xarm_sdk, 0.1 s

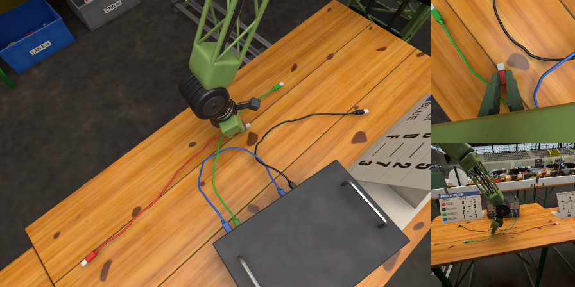R 863 66 21, -38 17 -91, 41 91 0, 13. Base. Camera 1148 318 726, -25 -34 -91, -75 66 -4
arm.set_servo_cartesian([863.1, 66.0, 21.2, -179.9, -24.8, 155.7])
arm.set_gripper_position(104)
base.move(0.0, 0.0, 0.0)

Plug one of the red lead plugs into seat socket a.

arm.set_servo_cartesian([865.8, 80.0, 46.2, -179.9, -25.0, 143.8])
arm.set_gripper_position(49)
